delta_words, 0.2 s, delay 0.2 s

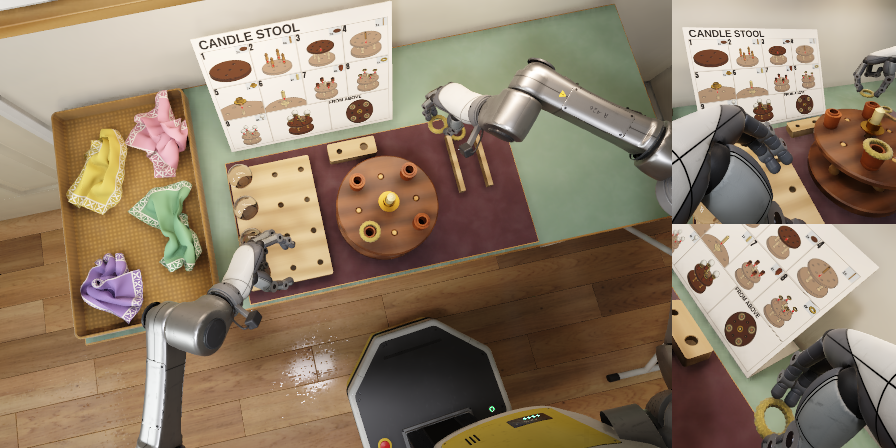R 237 957 410, -2 100 2, -61 -2 79, 35, tips 14 22 135, 26 72 135, 7 74 136, -11 45 67. L -95 895 82, 61 79 6, 10 0 -99, 55, tips 13 -15 134, 26 -86 135, 7 -86 136, -11 -43 71. Base. Camera 1087, 0 98 18, 100 0 0

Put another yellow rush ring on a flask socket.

R left 40 up 63 near 22 cw 3 close 15t500504500i500498500m500498499r500500500 L right 0 close 1t499500500i500501500m500500500r500499500 B500500500
